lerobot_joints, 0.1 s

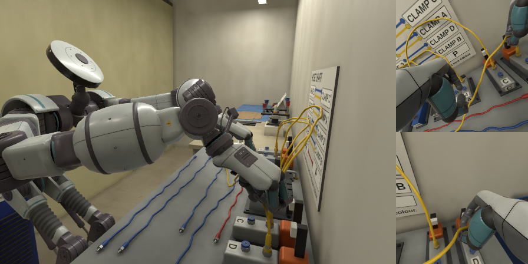R joints 125 46 -75 71 62 -65 68, 1025 -366 150, 25 33 -91, 83 -56 2, 0, tips 24 50 134, 28 65 136, 9 56 79. L joints 136 9 -88 75 59 -82 71, 915 -148 160, 8 1 -100, -99 -6 -8, 3, tips 25 -41 133, 27 -74 135, 9 -54 86. Torso joints 281. Base. Camera 1027 -892 433, -30 93 -22, 95 32 1
{"right_j1.pos": 125.5, "right_j2.pos": 46.2, "right_j3.pos": -75.3, "right_j4.pos": 70.8, "right_j5.pos": 62.3, "right_j6.pos": -64.5, "right_j7.pos": 68.4, "right_grip.pos": 0, "right_thumb_x.pos": 23.6, "right_thumb_y.pos": 50.1, "right_thumb_z.pos": 133.9, "right_index_x.pos": 27.7, "right_index_y.pos": 64.5, "right_index_z.pos": 135.9, "right_middle_x.pos": 8.8, "right_middle_y.pos": 55.8, "right_middle_z.pos": 78.6, "left_j1.pos": 135.6, "left_j2.pos": 9.0, "left_j3.pos": -87.5, "left_j4.pos": 74.6, "left_j5.pos": 58.7, "left_j6.pos": -81.7, "left_j7.pos": 70.7, "left_grip.pos": 3, "left_thumb_x.pos": 24.5, "left_thumb_y.pos": -40.6, "left_thumb_z.pos": 133.3, "left_index_x.pos": 26.8, "left_index_y.pos": -74.1, "left_index_z.pos": 135.2, "left_middle_x.pos": 8.9, "left_middle_y.pos": -54.0, "left_middle_z.pos": 86.3, "t1.pos": 280.9, "forward.pos": 0.0, "left.pos": 0.0, "turn_left.pos": 0.0}

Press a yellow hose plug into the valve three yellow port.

{"right_j1.pos": 127.5, "right_j2.pos": 46.4, "right_j3.pos": -74.9, "right_j4.pos": 73.4, "right_j5.pos": 62.6, "right_j6.pos": -67.8, "right_j7.pos": 65.8, "right_grip.pos": 0, "right_thumb_x.pos": 24.9, "right_thumb_y.pos": 57.0, "right_thumb_z.pos": 130.5, "right_index_x.pos": 29.2, "right_index_y.pos": 58.0, "right_index_z.pos": 132.5, "right_middle_x.pos": 8.8, "right_middle_y.pos": 55.6, "right_middle_z.pos": 79.0, "left_j1.pos": 135.5, "left_j2.pos": 13.6, "left_j3.pos": -86.1, "left_j4.pos": 80.2, "left_j5.pos": 60.0, "left_j6.pos": -81.2, "left_j7.pos": 67.6, "left_grip.pos": 12, "left_thumb_x.pos": 24.5, "left_thumb_y.pos": -34.6, "left_thumb_z.pos": 133.3, "left_index_x.pos": 25.8, "left_index_y.pos": -82.1, "left_index_z.pos": 135.2, "left_middle_x.pos": 8.9, "left_middle_y.pos": -54.0, "left_middle_z.pos": 93.3, "t1.pos": 281.0, "forward.pos": 0.1, "left.pos": 0.0, "turn_left.pos": 0.0}
